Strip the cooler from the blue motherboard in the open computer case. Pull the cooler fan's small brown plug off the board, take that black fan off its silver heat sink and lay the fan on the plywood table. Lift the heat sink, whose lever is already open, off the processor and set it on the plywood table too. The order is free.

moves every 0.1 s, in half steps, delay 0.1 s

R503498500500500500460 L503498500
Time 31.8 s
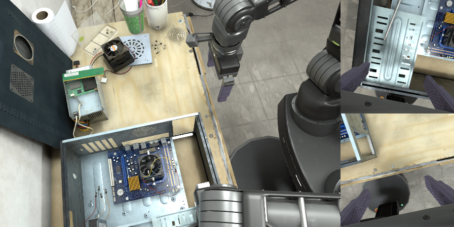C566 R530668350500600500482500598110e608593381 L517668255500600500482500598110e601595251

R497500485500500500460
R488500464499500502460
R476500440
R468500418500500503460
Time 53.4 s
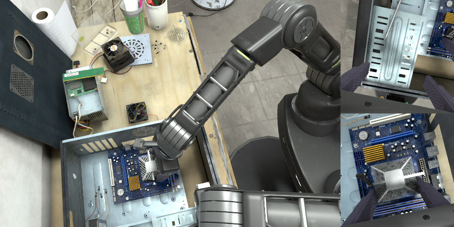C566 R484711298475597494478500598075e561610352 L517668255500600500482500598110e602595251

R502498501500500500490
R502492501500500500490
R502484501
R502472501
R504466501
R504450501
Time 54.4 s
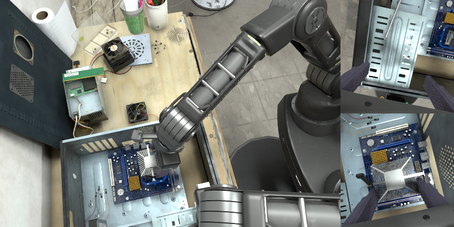C566 R485695298475597494478500598075e566606354 L517668255500600500482500598110e602595251

R503490500
hold
hold
R506474502
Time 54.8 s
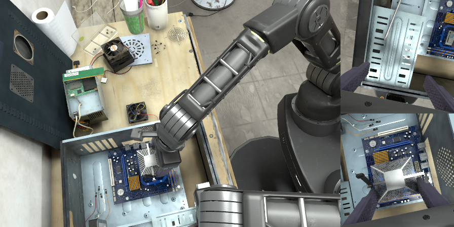C566 R485693298475597494478500598075e566606354 L517668255500600500482500598110e602595251

R512450504
R521424506
R526408513
R527406527
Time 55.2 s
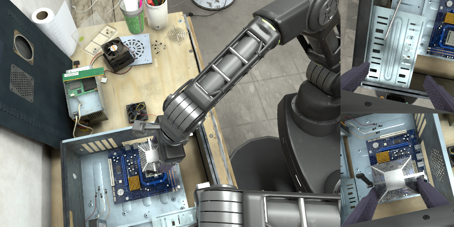C566 R489678300475597494478500598075e571602357 L517668255500600500482500598110e602595251

R528416545
R529444569
R528472592
R525490603
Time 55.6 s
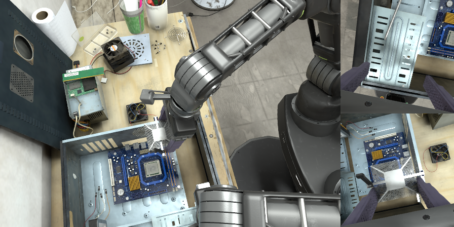C566 R495666314474596494478500598075e582596366 L517668255500600500482500598110e602595251

R523496603
R523498603
R524498601
R524502601
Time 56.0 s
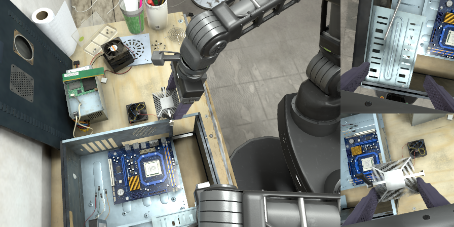C566 R500666337475597494478500598075e594594376 L517668255500600500482500598110e601595251

R523510598
R522536584
R519562566
R514584540
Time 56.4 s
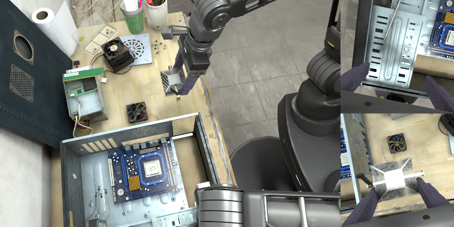C566 R504674355475597494478500598075e602593380 L517668255500600500482500598110e601595251

R510596516
R509602502
R507600498
R507598498
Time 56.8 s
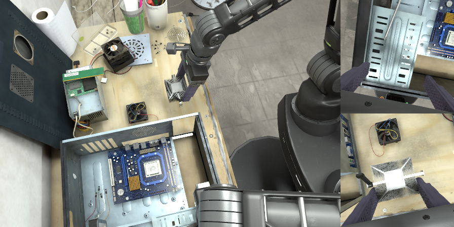C566 R506697358475597495478500598075e597595380 L517668255500600500482500598110e601595251

R508592499
R507572498
R504550498
R503534500
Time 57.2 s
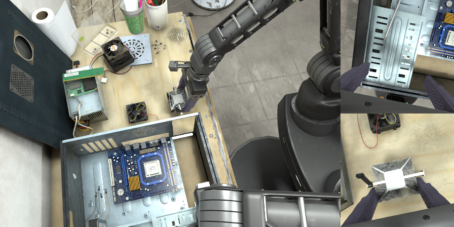C566 R506714358475597494478500598075e589597380 L517668255500600500482500598110e602595251

R503522500
R503510500
hold
hold
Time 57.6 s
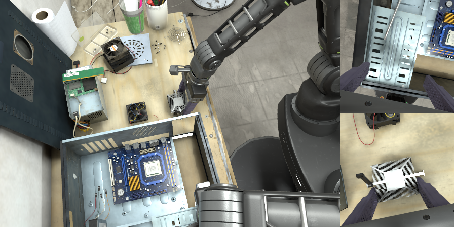C566 R507717358475597494478500598075e587597379 L517668255500600500482500598110e602595251

R503500500500502500514
R503500500500502500511
R503500500500500500500
hold
R503496500500500500524
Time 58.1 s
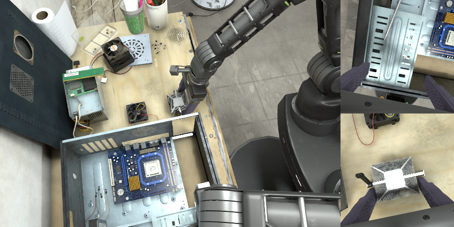C566 R507717358475597494479500598086e587597379 L517668255500600500482500598110e601595251

R504478501
R512456502
R520432503
R527416504
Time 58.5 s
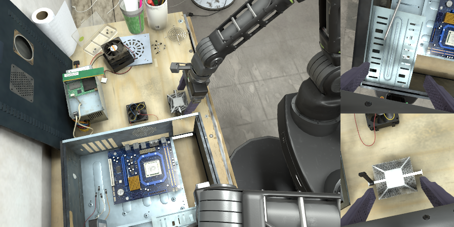C566 R508711358475597494479500598100e594595380 L517668255500600500482500598110e601595251

R535412508
R539418509
R533436506
R525458504
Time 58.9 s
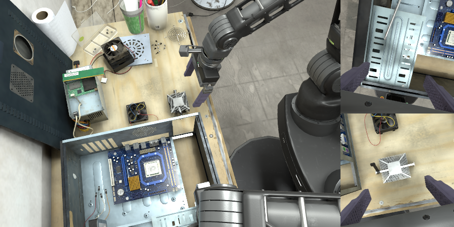C566 R515692360474596494479500598110e610593382 L517668255500600500482500598110e601595251

R513478503
hold
R503498500
hold
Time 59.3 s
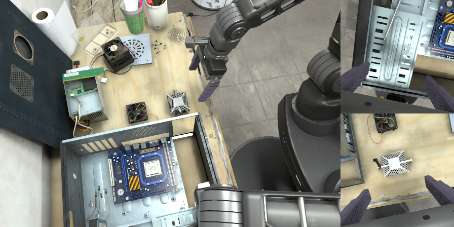C566 R517689360475597494479500598110e612593383 L517668255500600500482500598110e601595251

hold
hold
hold
hold
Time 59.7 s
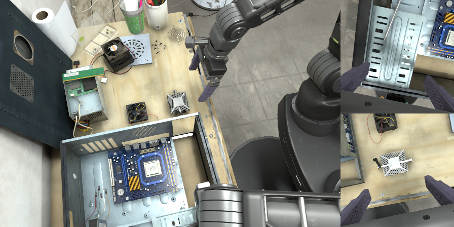C566 R517689360475597494479500598110e612593383 L517668255500600500482500598110e601595251

hold
hold
hold
hold
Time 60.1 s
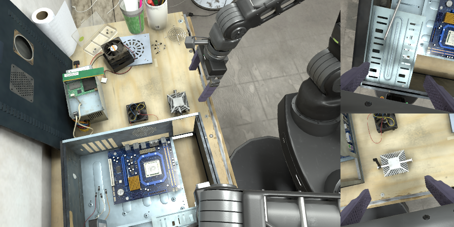C566 R517689360475597494479500598110e612593383 L517668255500600500482500598110e601595251

done
